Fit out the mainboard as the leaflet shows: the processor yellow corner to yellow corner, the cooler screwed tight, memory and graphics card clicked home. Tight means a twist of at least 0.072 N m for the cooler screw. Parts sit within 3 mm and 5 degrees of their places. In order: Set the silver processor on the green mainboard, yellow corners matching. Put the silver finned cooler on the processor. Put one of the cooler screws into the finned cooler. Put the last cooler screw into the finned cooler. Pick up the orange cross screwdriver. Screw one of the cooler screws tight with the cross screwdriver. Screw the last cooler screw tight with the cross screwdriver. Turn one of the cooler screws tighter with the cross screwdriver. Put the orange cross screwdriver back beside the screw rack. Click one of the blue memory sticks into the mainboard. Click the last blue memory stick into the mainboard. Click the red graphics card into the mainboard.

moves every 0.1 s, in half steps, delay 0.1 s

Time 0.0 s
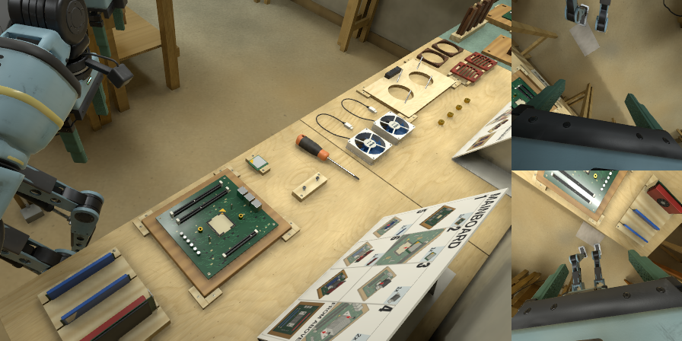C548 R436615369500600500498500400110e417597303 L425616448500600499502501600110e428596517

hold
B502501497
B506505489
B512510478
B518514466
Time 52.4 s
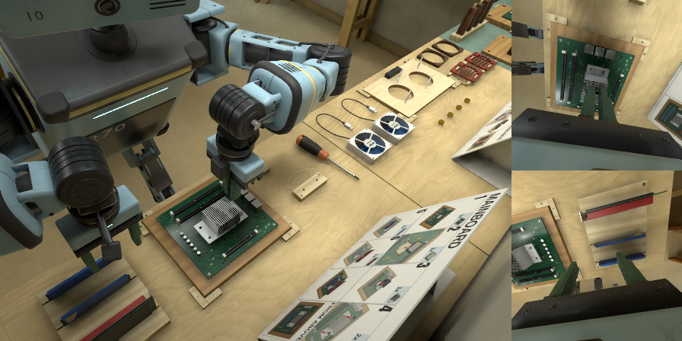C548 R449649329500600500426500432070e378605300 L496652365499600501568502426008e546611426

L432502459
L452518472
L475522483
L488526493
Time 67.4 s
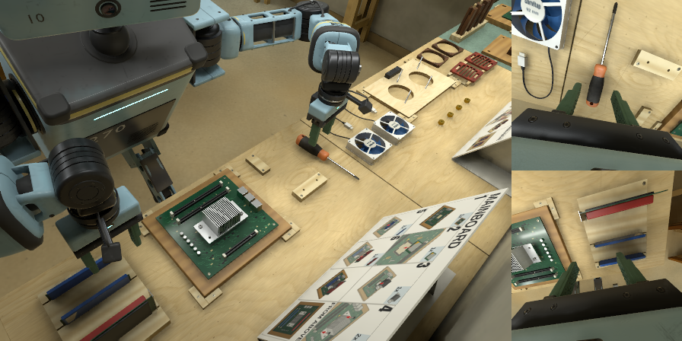C548 R449649329500600500426500432070e378606299 L553665428500600501434500425055e548622504

hold
hold
L500500500
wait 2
L500504500
L500508500500500500503
L500518500
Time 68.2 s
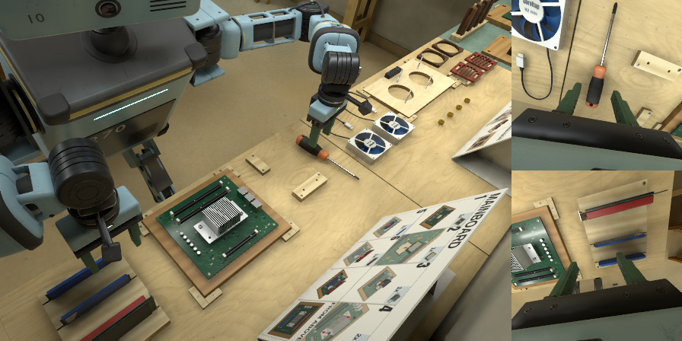C548 R449649329500600500426500432070e378606299 L553666428500600501434500425055e548622504

L500530500500500500496
L499538498500498500500
L499538498
L499532498
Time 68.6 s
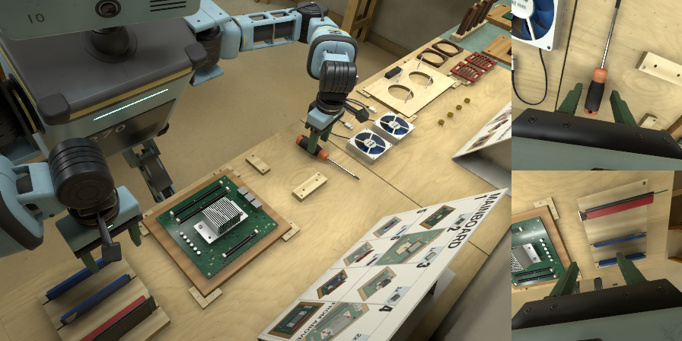C548 R449649329500600500426500432070e378606299 L553672428500600501435501424051e548623504

L497526499
L497518499
L500512500500500500503
L501508502
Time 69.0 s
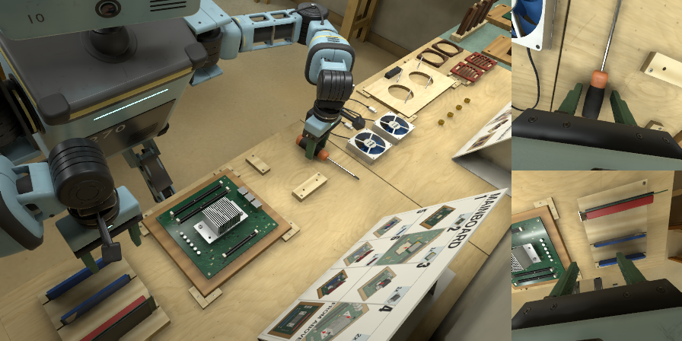C548 R449649329500600500426500432070e378606299 L553677427500600501435501424052e547625504

L500506500500500500496
hold
hold
L500500500500500500460
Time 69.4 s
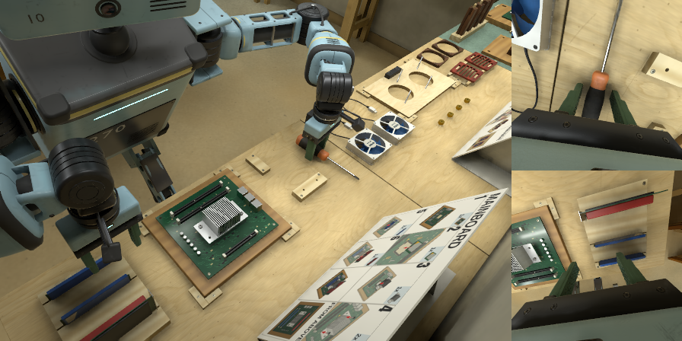C548 R449649329500600500426500432070e378606299 L553678428500600501435501424050e547625504

L500500500500500500460
L500500500500500500463
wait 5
L500498500
L500496500
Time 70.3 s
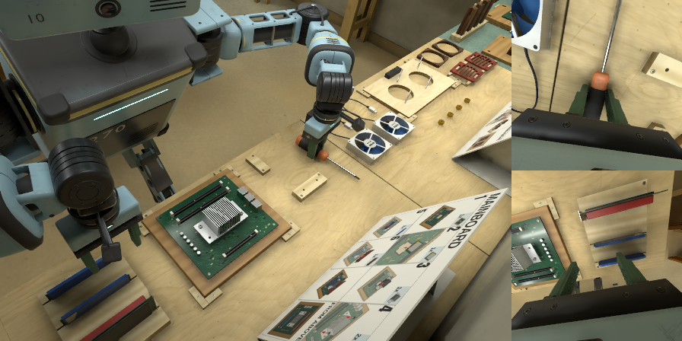C548 R449649329500600500426500432070e378606299 L553678428500600501435501424031e547625504

L500486500
L502474499
L500462500
L498454501
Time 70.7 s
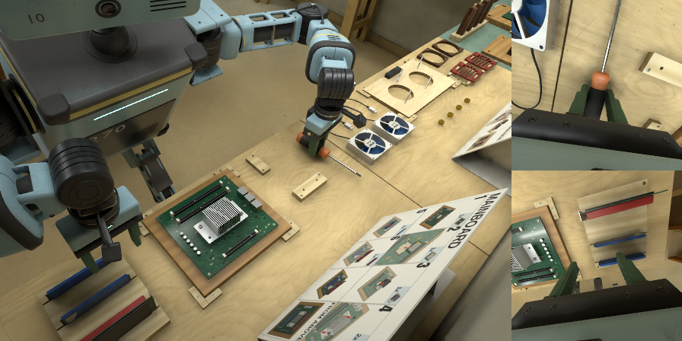C548 R449649329500600500426500432070e378606299 L553674427500600501435501424031e547624504

L496446498501498502500
R501498502 L493442493501494504500
R504490507502502499500 L483438485501488509500e512484478
R511480512504504495496 L471438478501484516500
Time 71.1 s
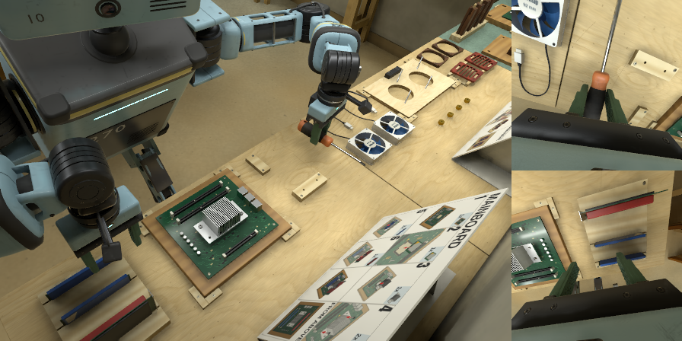C548 R449649329500600500426500432070e378606299 L552663427498600501438499422031e548623503

R518468519506504491500 L465436468502480521500
R524460525509506489497 L462438465503476522500
R529452529511506488500 L461438463504474524500
R532450529511508488497 L460440462504474524500e515480457
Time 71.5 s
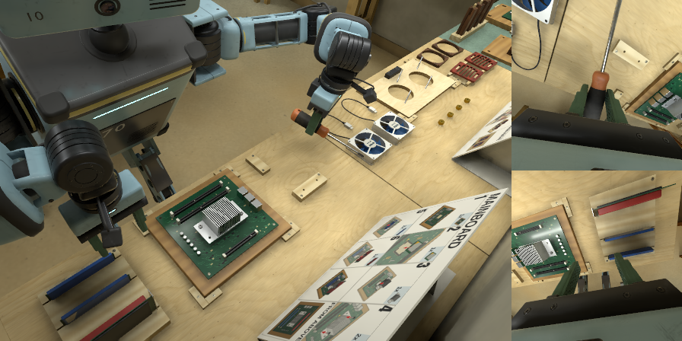C548 R453641334507600506424509436063e380603300 L544649420483598501452492413031e552620494

R533448531510508486500 L456448459501476523500
R533450531510508486497 L452458457501476523500
R532450534510506486500 L450476454502474525500
R535448534512506485500 L450486449502474525500
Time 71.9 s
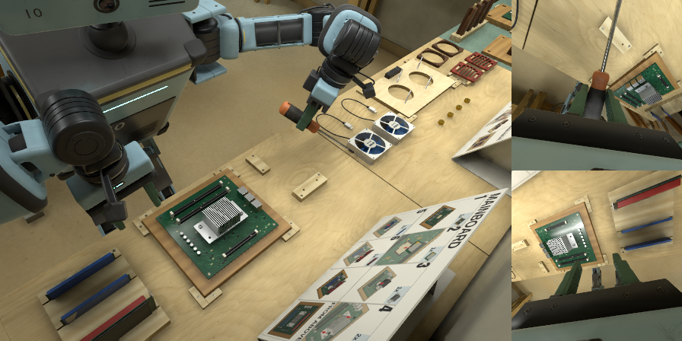C548 R460630341517598512422521441057e384599301 L535639411466594498471487405031e555616485

R535456534513506487500 L448496451504474524500e506498472
R533464536511508488497 L447500453503474522500
R533472536508508487500 L448496451501476523500
R536480536508506487500 L449494448501476523500
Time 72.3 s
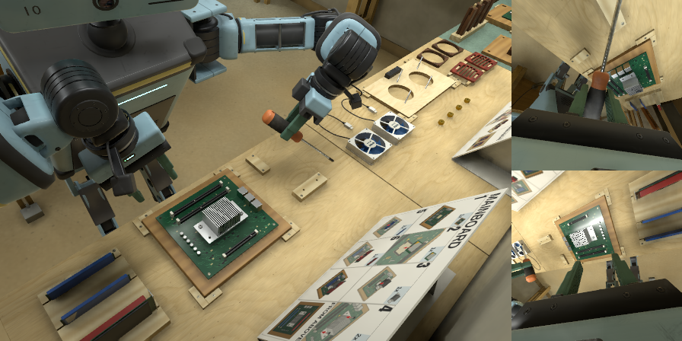C548 R467621348527594519422533447054e388595302 L523638401451587492492486401031e556616478

R539484537509506489500 L449490445501474523500e504502473
R538488535509506489500e523494509 L449492445501474523500
R537486538508506487500 L451492448502474525500
R539486537508506487503 L451492451502474525500e503504479
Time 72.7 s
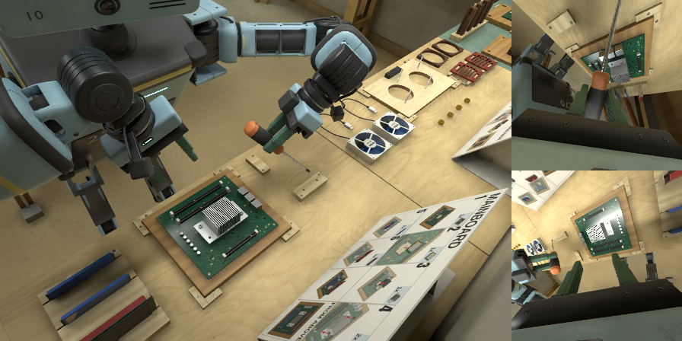C548 R475618356536590523423543453054e394594304 L513636389439577483513488401031e557618472

R540488536509504489500e527496508 L450494449501474523500
R538492532508504490495 L449496448501474523500e502508477
R532490527506504491500e519490507 L451494448501476523500
R522500519506504494500 L456500455503478522500
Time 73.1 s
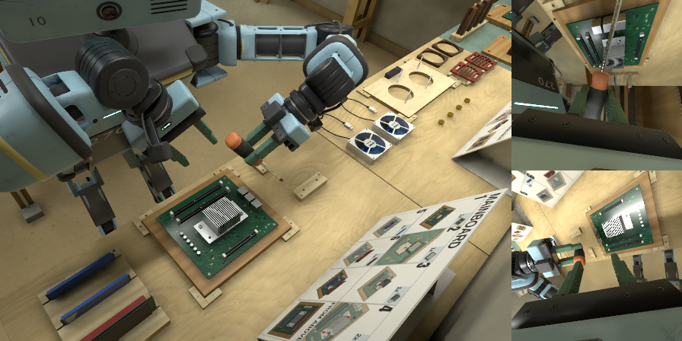C548 R484616363544586527425551459052e399593306 L502635378430566472533494406031e557618467

R514494510 L466494463501480516500
R506504506 L474502472502484513500
R504500502502500499500 L485498481
L493498493499496503500
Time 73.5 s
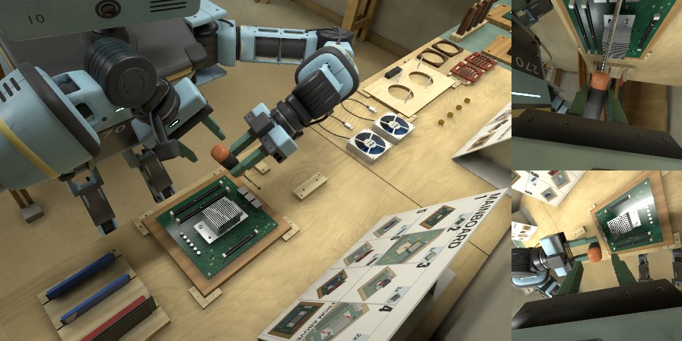C548 R486615365546584528425554461052e402593307 L495635370427558464545501411031e557620463

R499500498 L499498498
hold
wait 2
R502502499
R503506501
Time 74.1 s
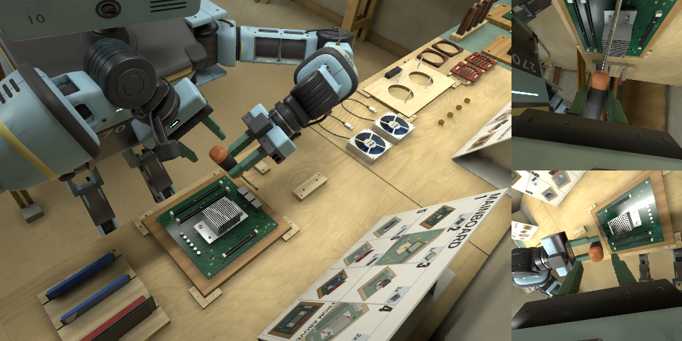C548 R486615365546584529426554461052e402593306 L494634370427557463546500411031e557620463

R508516504
R513526508500500500503
R518532512
R519534511500500500497
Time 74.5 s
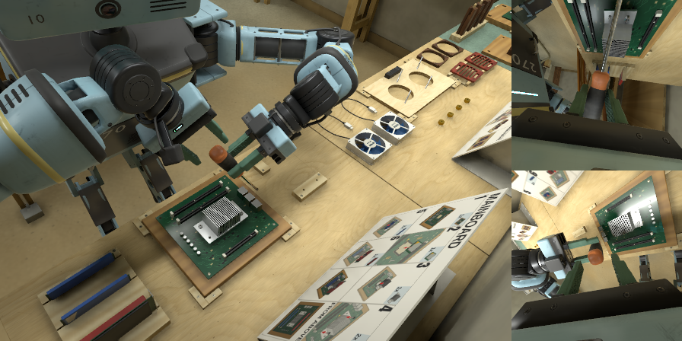C548 R488618366546584529426554461053e403594306 L494634370427557463546500411031e557620463

R519534511
R518532512
R516528509
R513526508
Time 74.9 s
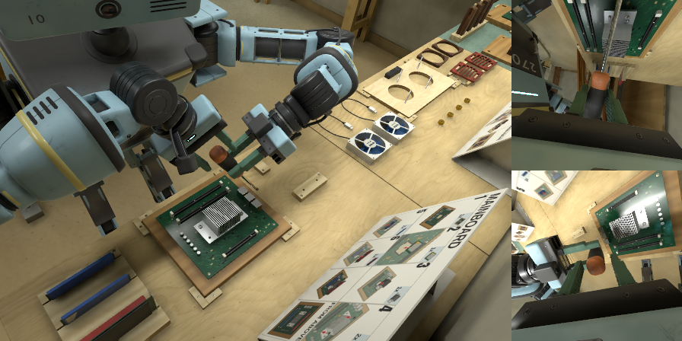C548 R492625369546584529426554461050e407597307 L494634370427557463546500411031e557620463

R512520507
R509514506
R505508504500500500503e504494502
R503506501 Le499506498
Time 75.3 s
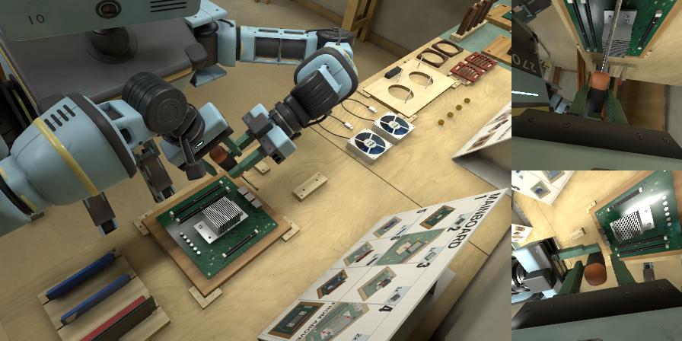C548 R495630370546584529426554461050e410599307 L494634370427557463546500411031e557620463

R500502500500500500496
R500504500
hold
R500498500499500498460
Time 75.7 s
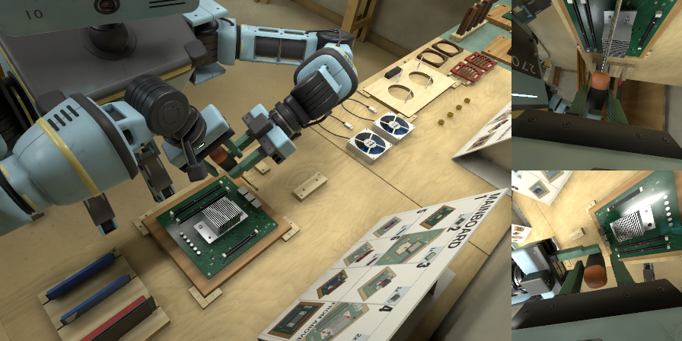C548 R495631370546584529425554461048e410598307 L494634370427557463546501411031e557621462

R500498500499500498460
R500500500500500500466
hold
hold
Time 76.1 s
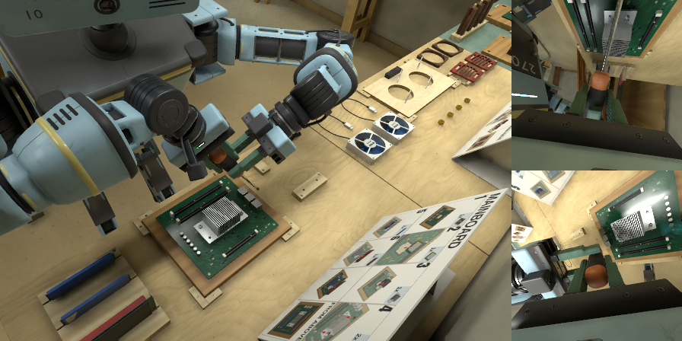C548 R495630370547584528426554461029e410598307 L494634370427557463546501411031e557621462

L500498500
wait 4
L500500500500500500519
hold
hold
hold
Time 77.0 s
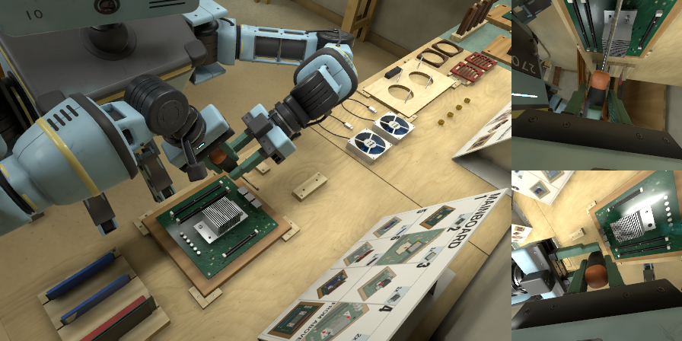C548 R495631370546584528426554461029e410598307 L494634370427557463546501411047e557621462

hold
L503498501
L509494503
L514488507
L522482512
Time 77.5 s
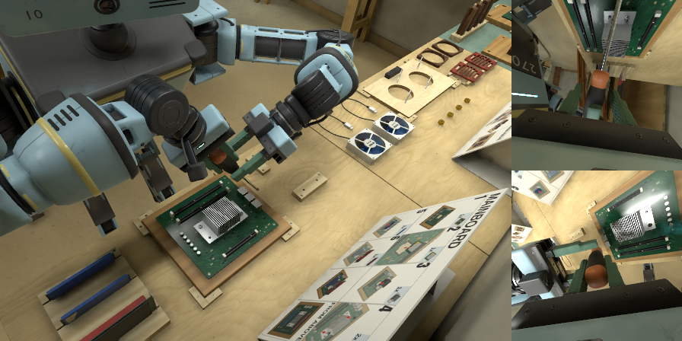C548 R495631370546584528426554461029e410598307 L495634370427557463546501411050e557621463

L532476515
L537474516
L541478518501502497500
L548492518503504493505
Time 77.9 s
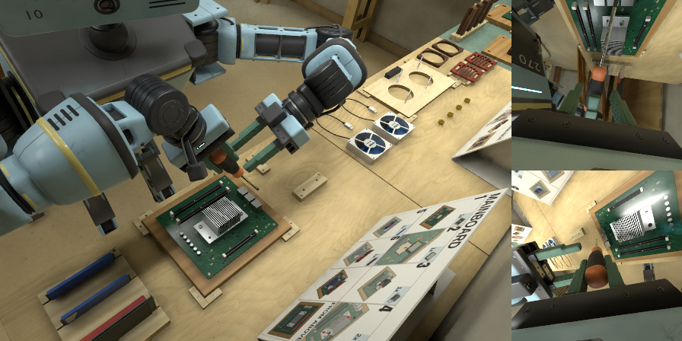C548 R495631370546584528426554461029e410598307 L501629373427557462546500411050e557620466

L557506520507504488500e499488513
L564518517507504486500
L569526517508504483497
L566536516508506483500
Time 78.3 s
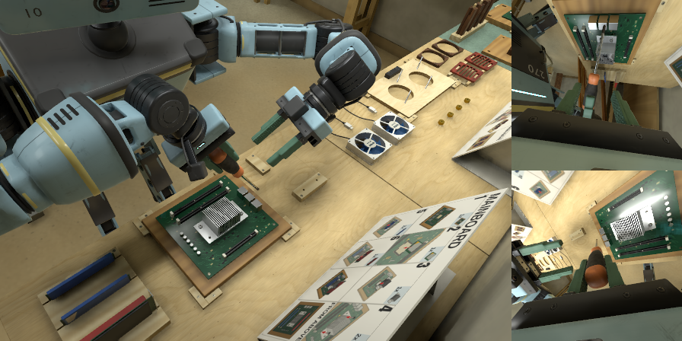C548 R495630370546584528426554461029e410598307 L513629377431564466544500410055e557618469

L558538515508506483500
L547544510506504484500
L539548505507504486500
L535552503507504486500e501502494
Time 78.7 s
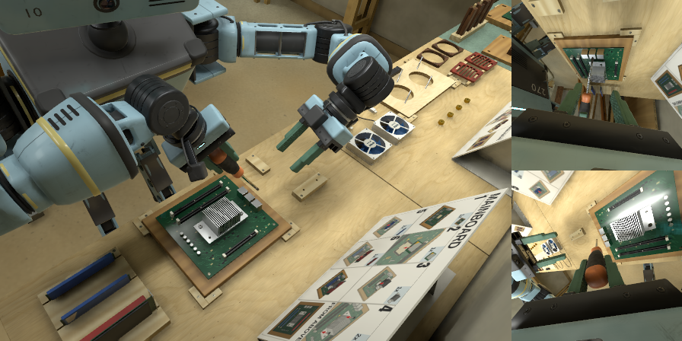C548 R495631370546584528426554461029e410598307 L526638380438573472540500408052e557619470

L533554500506504487500
L532552501506504487500
L532552501506504487500
L530550502505504489500
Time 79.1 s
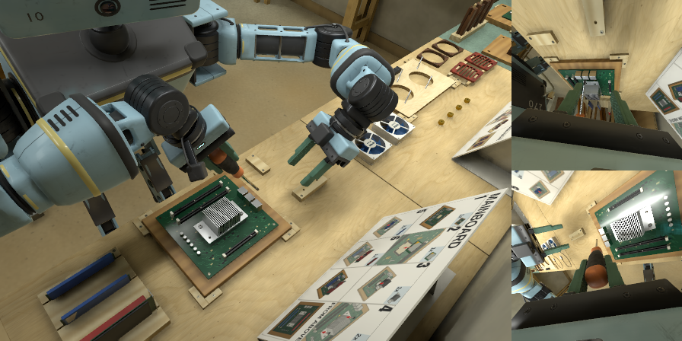C548 R495630370546584528426554461029e410598307 L533649380444580478537500407052e557621468

L523538499503502491500
L515526497
L506512498501500497500
L503506501
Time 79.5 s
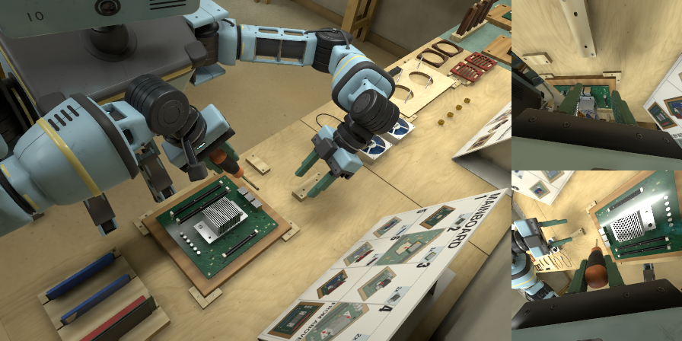C548 R495631370546584528426554461029e410598307 L538657380449584481536500407052e557623467

hold
hold
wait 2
R500498500498500501500
R503496498496500505500
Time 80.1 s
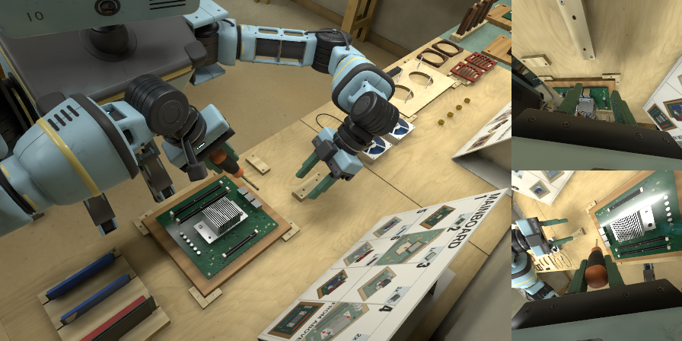C548 R495631370546584528426554461029e410598307 L539658380450584481536500407052e557623467

R508494497494498509500
R511492498490496514500
R513488498488494518500
R515484497487494520500
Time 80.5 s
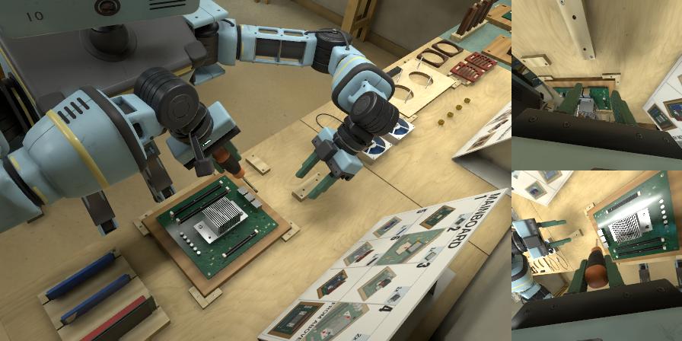C548 R496629370540588525423547457029e414596310 L538658380450584481536500407052e557623467

R515486497487494520500
R515484497486494519500
R515484497486494519500
R515482497487494520500
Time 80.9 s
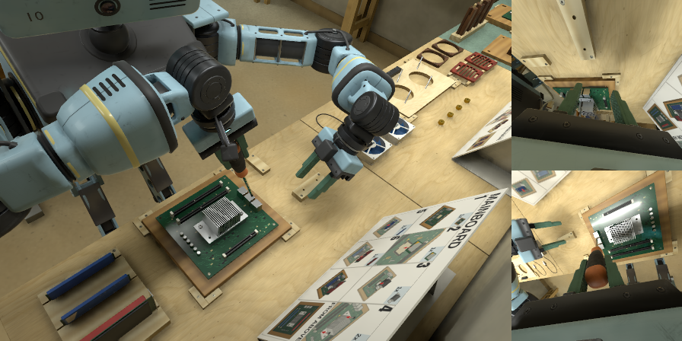C548 R500626369525595518419531450029e423590317 L539658380450584481536500407052e557623467

R515484497487494520500
R513486498486494519500
R512490497486494519500
R509494496489494517500
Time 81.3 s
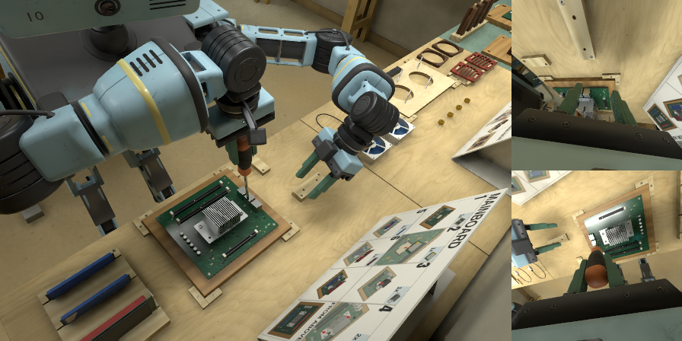C548 R503623369510599509418513444029e432586327 L539658380450584481536500407052e557623467

R507500496492496513500
R502508496494498506500
R501514497497498502500e502496503
R499518498
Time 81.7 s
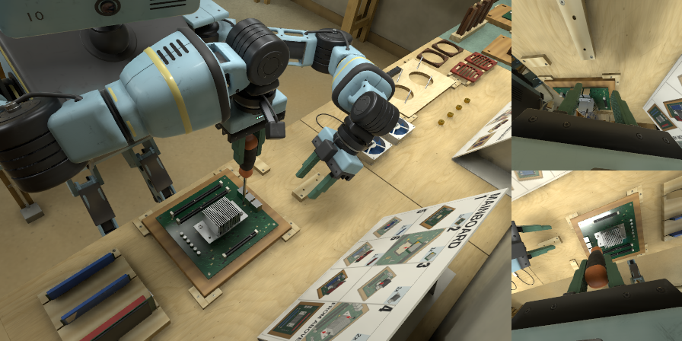C548 R504623368500600503419501441029e437585333 L539658380450584481536500407052e557623467

R497518499
R497516499
R499510498
R499506498
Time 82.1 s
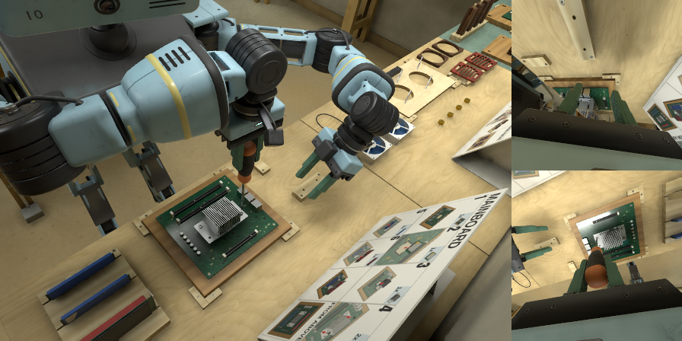C548 R504627368499600502420501440029e436586332 L539658380450584481536500407052e557623467

hold
R500500500
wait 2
R500502500
hold
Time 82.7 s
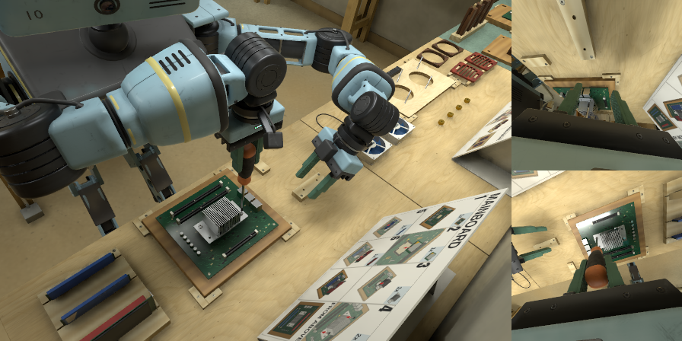C548 R504628367500600502420501440029e436586331 L539658380450584481536500407052e557623467

R500504500
R500504500
R499504498
R499504498
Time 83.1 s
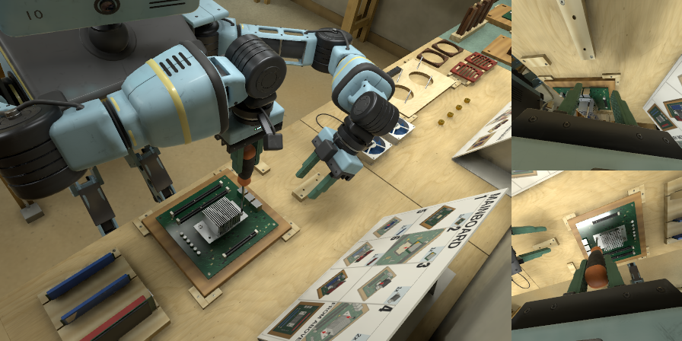C548 R504629368499600502420501440029e436587331 L539658380450584481536500407052e557623467

R499506498
R500506500
R502504499
R502504499
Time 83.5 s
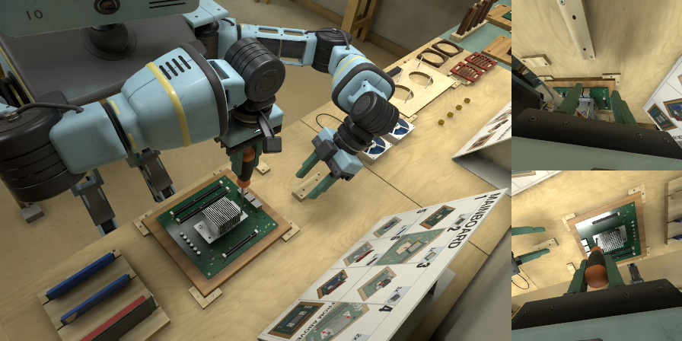C548 R504630367499600502420501441029e436587330 L539658380450584481536500407052e557623467

hold
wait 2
R500504500498504501500
R500504500498520501500
R500504500500542500500
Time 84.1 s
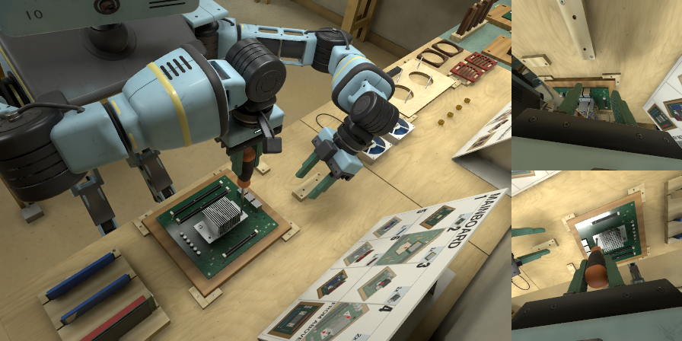C548 R504630367499600502418501443029e436587331 L538658380450584481536500407052e557623467

R499504498500566500500
R500506500500586500500
R500506500498596501500e490478507
R500506500498598501500
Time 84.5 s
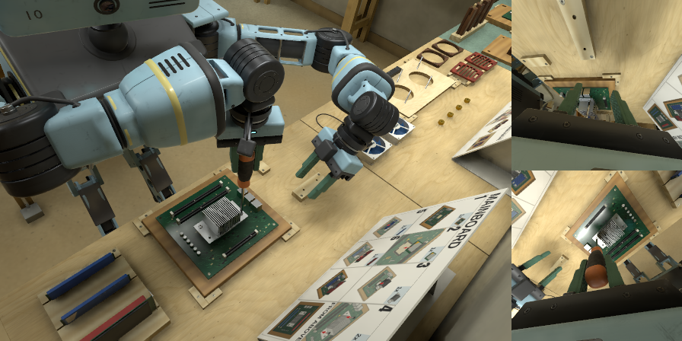C548 R504630367501600503400501491029e435585331 L538658380450584481536500407052e557623467

R500506500498596501500
R500506500500596500500
R500506500500598500500e492472513
R501506502498598501500
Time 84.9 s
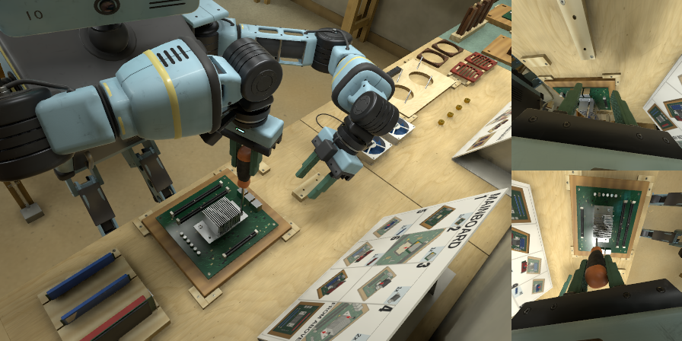C548 R503630367502600502419500559029e433581332 L538658380450584481536500407052e557623467

R501504502498596501500
R500504500498598501500e497490507
R500506500500598500500
R500506500500598500500e501502502
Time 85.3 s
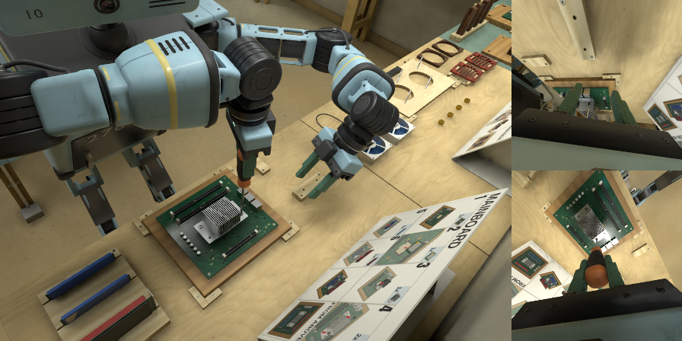C548 R503630367502600500477500597029e432576335 L539658380450584481536500407052e557623467

R500506500500596500500
R500506500498596501500e504506499
R500506500498598501500
R502506499500598500500e504500502
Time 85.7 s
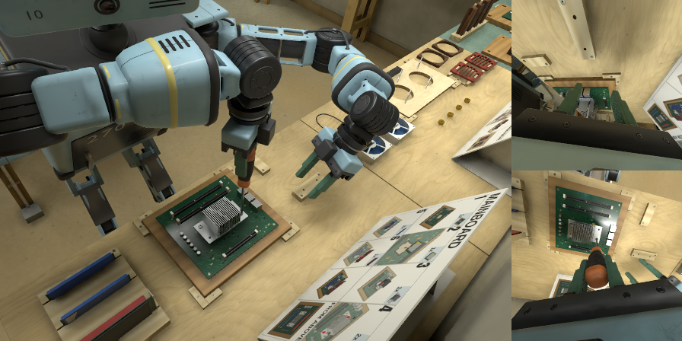C548 R503630367502600498546500589029e432575336 L538658380450584481536500407052e557623467

R501506497500598500500e504502502
R502506499498596501500e506506501
R502506499498596501500e504502502
R500506500498594501500
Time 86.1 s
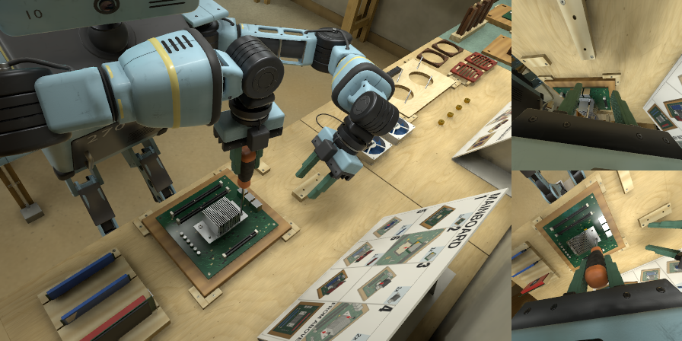C548 R503630367500600498593501537029e433576336 L538658380450584481536500407052e557623467

R499506498497578499500e501502502
R499506498497556499500
R501506497500532500500
hold
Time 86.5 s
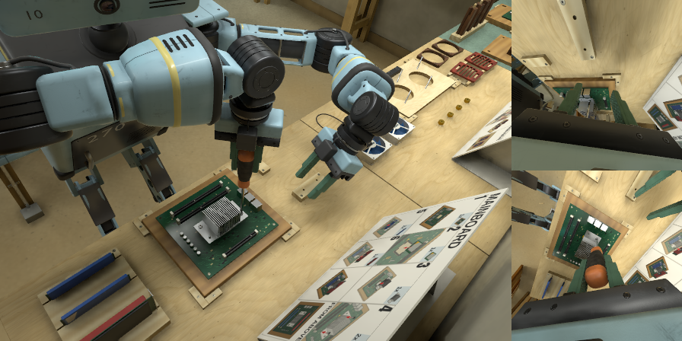C548 R503630367499600498599500487029e433575337 L538658380450584481536500407052e557623467

hold
hold
R502500499
R502494499
R500490500
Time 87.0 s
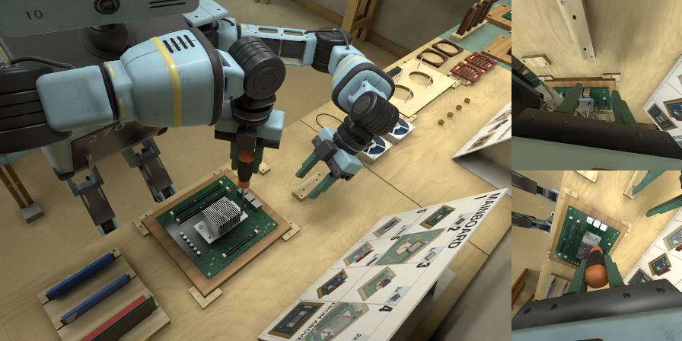C548 R503630367499600499599501485029e433575337 L538658380450584481536500407052e557623467

R500488500497496499500
R498492501498476501500
R500498500500454500500
R500500500500428500500
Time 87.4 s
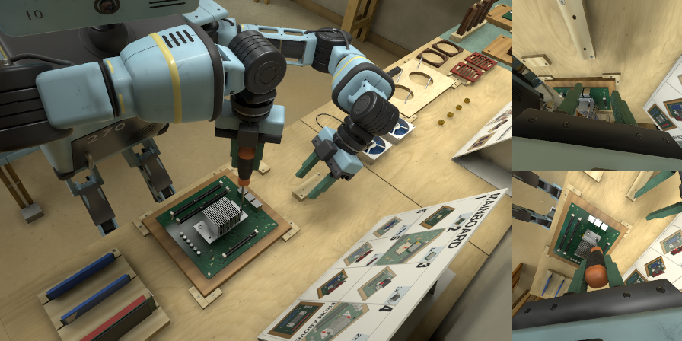C548 R503628367499600497600501497029e433575338 L538658380450584481536500407052e557623467

R500500500500406500500
R500500500500396500500
R500502500500396500500
R500500500500396500500
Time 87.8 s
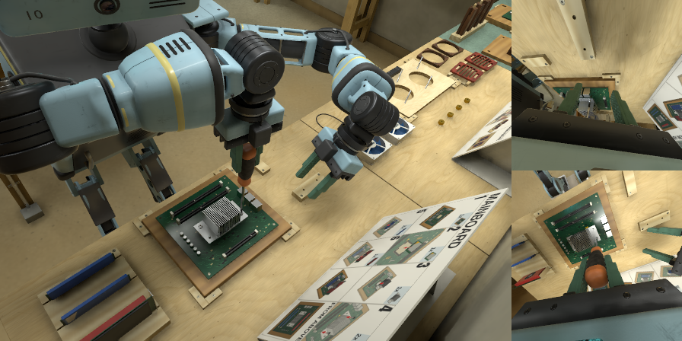C548 R503628367501600498579501561029e434579334 L539658380450584481536500407052e557623467

R500500500500394500500
R498500501500394500500
R498500501500394500500
R500500500500394500500
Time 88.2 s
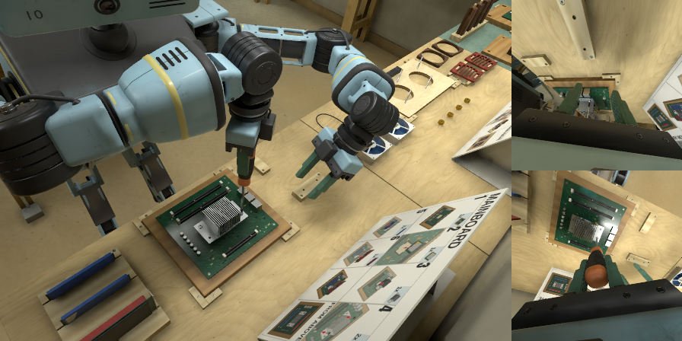C548 R503628367502600499513501599029e435585331 L539658380450584481536500407052e557623467

R500500500501396502500
R500500500501394502500
R500500500500394500500
R500500500500394500500e505514497
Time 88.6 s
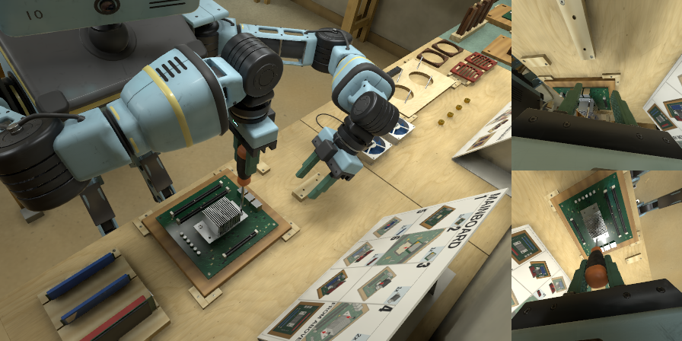C548 R503628367502600501439500579029e437590329 L539658380450584481536500407052e557623467

R501500502500394500500
R501500502500394500500e499496503
R500500500500396500500
R499498498500396500500e501498502
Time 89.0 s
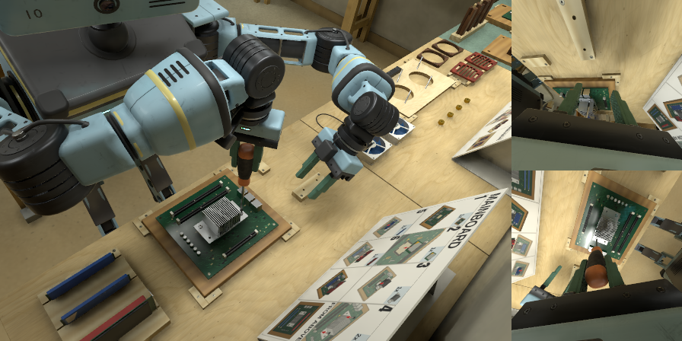C548 R504628367501600502401500513029e438592329 L539658380450584481536501407052e557623467

R500500500500394500500e499492503
R500500500500394500500
R501500502500394500500e501496504
R501500502500394500500e500492507
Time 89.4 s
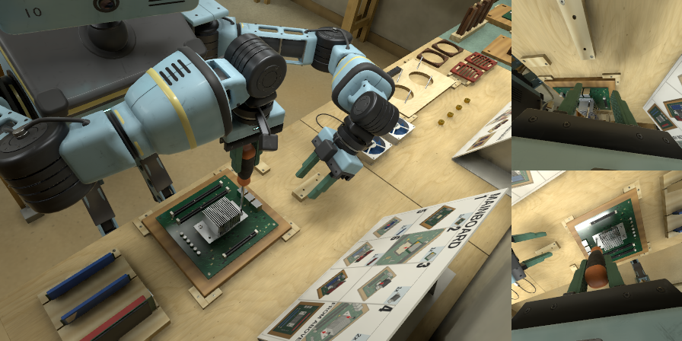C548 R504628367499600502420500440029e438592330 L538658380450584481536500407052e557622467

R500498500500398500500
R500500500500416500500
R502500499500438500500
R500504500500466500500
